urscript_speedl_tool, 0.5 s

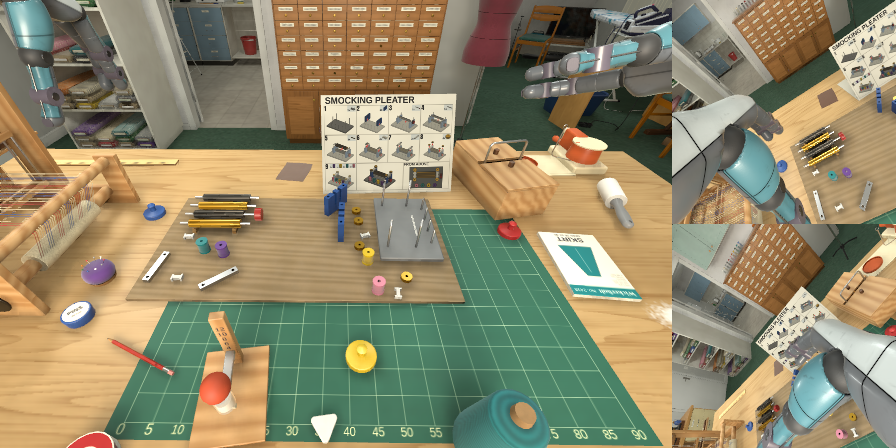R 274 109 410, -94 22 24, 31 36 88, 119, tips 21 -13 152, 30 130 154, 6 130 155. L -360 147 451, 0 100 0, 0 0 -100, 119, tips 21 13 152, 30 -130 154, 6 -130 154. Base. Head 0 41. Camera 582, 0 66 75, 100 0 0

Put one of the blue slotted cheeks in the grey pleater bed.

speedl(in_tool([-0.012, 0.031, 0.038, 0.34, 0.84, 0.42]), a=5) # right
rq_move(0) # right
set_thumb([0.000, 0.000, 0.000]) # right
set_index([0.000, 0.000, 0.000]) # right
set_middle([0.000, 0.000, 0.000]) # right
speedl(in_tool([0.000, 0.000, 0.000, 0.00, 0.00, 0.00]), a=5) # left
rq_move(0) # left
set_thumb([0.000, 0.000, 0.000]) # left
set_index([0.000, 0.000, 0.000]) # left
set_middle([0.000, 0.000, 0.000]) # left
set_base([0.000, 0.000, 0.000])
set_head([0.00, 0.00])
